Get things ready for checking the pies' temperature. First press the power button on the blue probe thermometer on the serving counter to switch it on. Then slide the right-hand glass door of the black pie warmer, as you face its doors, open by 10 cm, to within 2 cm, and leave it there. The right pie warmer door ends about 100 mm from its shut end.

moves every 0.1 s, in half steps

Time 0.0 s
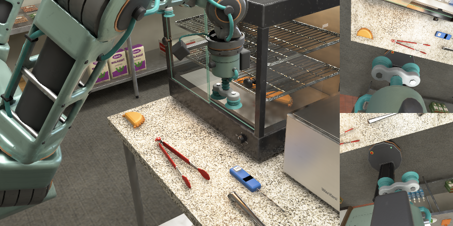C531 R514595417501600500548500413040e473523359 L485583535501600500548499412040e409522501

hold
R502512511
R505530526501500496500
R509554543503500495500
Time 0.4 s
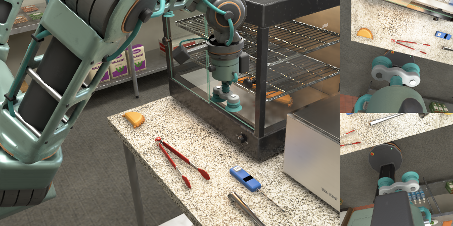C531 R514599421502600501548500413040e475524360 L485583535501600500548499412040e409522501

R511572560506500493500
R511584568506500493500
R513586571504500491500
R513584571506500491500
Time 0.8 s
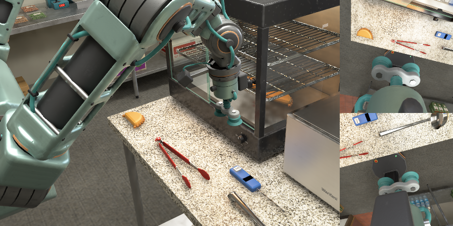C531 R517617435508600503548499413040e484530370 L485583535501600500548500412040e409522501

R511584570506500491500
R511584568506500491500
R513586569506500491500
R513586569506500491500
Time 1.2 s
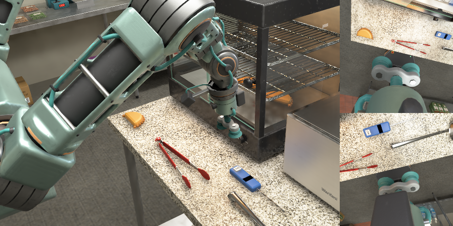C531 R520635449513599507548499412040e491540385 L485583535501600500548499412040e409522501

R513586571506498491500e528560568
R513584571506498491500e526564567
R513584571506500491500
R513584569506500491500
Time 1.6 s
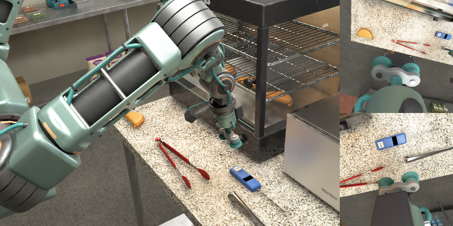C531 R522653464518598510549500413040e496553400 L485583535501600500548499412040e409522501

R513586569507500489500
R515586569507500489500
R513584571506500491500
R511574562506500491500
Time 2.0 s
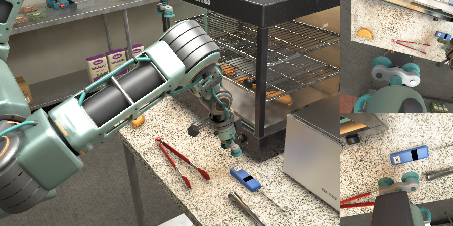C531 R525671479524596513548500412040e496568416 L485583535501600500548499412040e409522501

R508556547
R506534528503500495500
R503514513
R500502502
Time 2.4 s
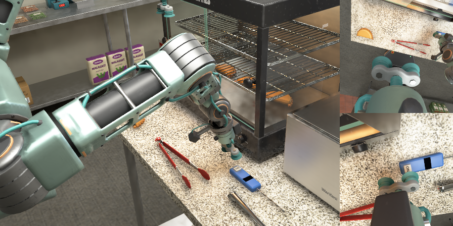C531 R526677484527595515548500412040e494576422 L485583535501600500548499412040e409522501

hold
hold
hold
R509522504
R519542508
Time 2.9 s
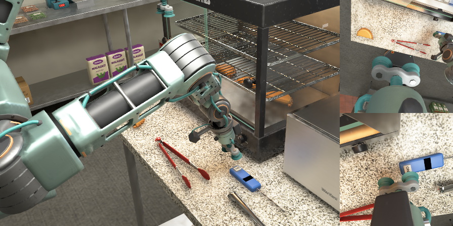C531 R527678484527595515548500412040e494578423 L485583535501600500548499412040e409522501

R521552509
R516550510
R513546513
R511538513
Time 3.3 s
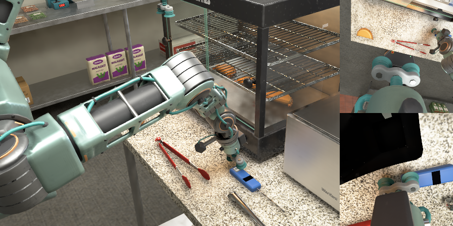C531 R531689486527595515548500412040e493588426 L485583535501600500548499412040e409522501

R506522510
R502510502
hold
hold
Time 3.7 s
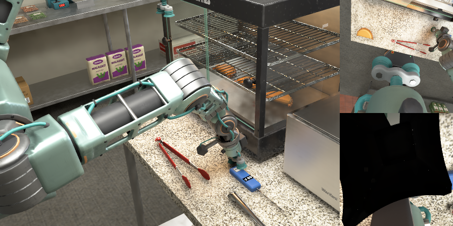C531 R532692488527595515548500412040e492591428 L485583535501600500548499412040e409522501

R495486497
R489466493
R486446491506500493500
R481430492510500484500
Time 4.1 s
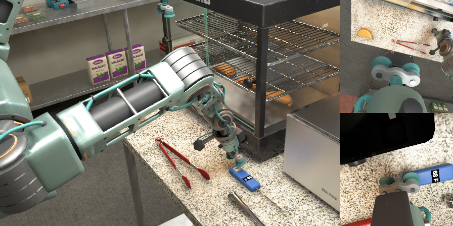C531 R529684487531594517548500412040e493585426 L485583535501600500548499412040e409522501

R480420496513500476500e505426468
R482418500517500471500e499434475
R484420507518500467500
R487420511518500465500
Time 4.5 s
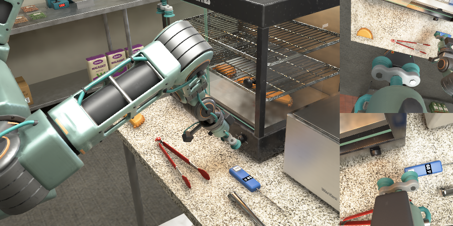C531 R526666487550582528549500413040e493570421 L485583535501600500548499412040e409522501

R488422516518500467500
R488420518518500467500
R490420518518500465500
R490422518518500465500
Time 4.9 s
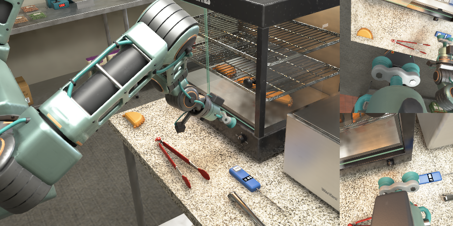C531 R524651490566565537549500413040e487559422 L485583535501600500548499412040e409522501

R489422520520500466500
R491422521520500467500
R491420521518502465500
R493422521518502465500e465486527
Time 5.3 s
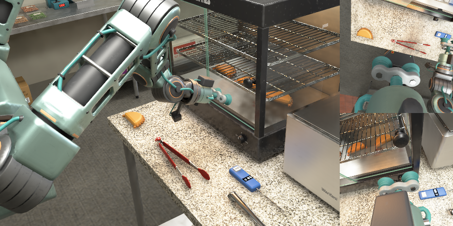C531 R521632495581538545549500413040e479553426 L485583535501600500548499412040e409522501

R500422527518500465500e470494526
R511426531520500466500e485506519
R529436537520500466500e502526517
R546452541518500467500e516538512
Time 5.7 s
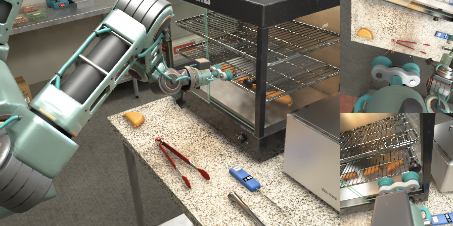C531 R524617502587511549549500413040e476554430 L485583535501600500548499412040e409522501

R560472542514502474500e521542509
R567490539507502485500e515534507
R561498532504500493500e504522509
R546498525501498496460e500514508
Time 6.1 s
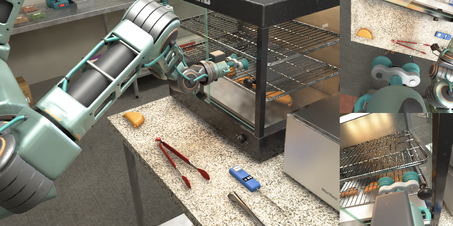C531 R537615510588500548548500412040e479561433 L485583535501600500548499412040e409522501

R530498515e504508501
R519502508e509508496
hold
hold
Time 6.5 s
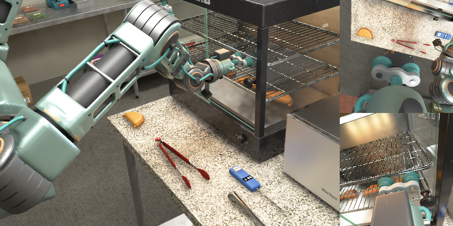C531 R539614511587499549549499413000e480562433 L484583535501600500548499412040e409522501

hold
hold
R499502514
R489502530e500518508 L502500500
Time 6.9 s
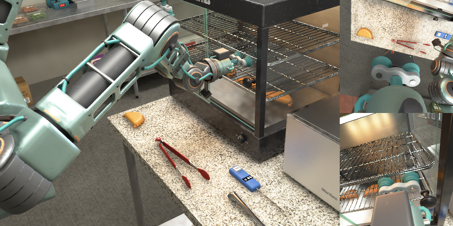C531 R539614513587500549549499413000e479563433 L485583535501600500548499412040e409522501

R479502551e503532513
R469502565e500540518
R465502572e495546523
R465502572502498500500e492548525
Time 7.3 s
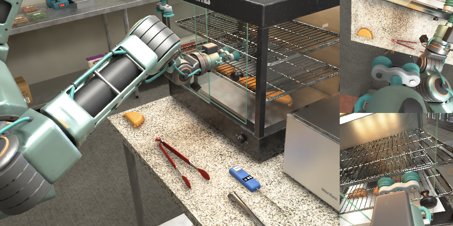C531 R532614526588500548548499412000e479571437 L484583535501600500548499412040e409522501

R472502559e489538520
R480502543e493528515
R491502523e499514504
hold
